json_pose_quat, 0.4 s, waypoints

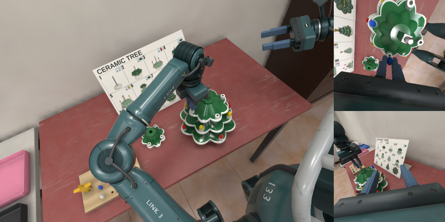R 484 -246 1111, 59 76 -26, 79 -61 0, 56. L 449 63 1012, 0 0 -100, -100 -9 0, 14. Base. Camera 128 231 1518, 56 -13 -82, -43 -89 -15
{"right": {"position": [0.484, -0.246, 1.111], "rotation": [0.268, -0.711, -0.351, -0.548], "gripper": 0.056}, "left": {"position": [0.449, 0.063, 1.012], "rotation": [0.002, 0.738, -0.675, -0.001], "gripper": 0.014}, "base": [0.000, 0.000, 0.000]}

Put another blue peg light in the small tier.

{"left": {"position": [0.450, 0.063, 0.999], "rotation": [0.002, 0.737, -0.675, -0.001], "gripper": 0.009}}
